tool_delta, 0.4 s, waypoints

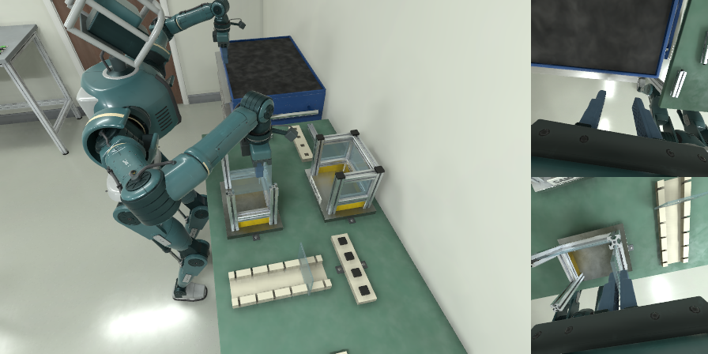R -18 585 577, 0 100 0, 20 0 -98, 5. L -180 597 1309, 0 100 2, 7 2 -100, 43. Base. Camera 857, 0 73 69, 100 0 0

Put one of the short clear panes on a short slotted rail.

R499500552500500500496 L500500500
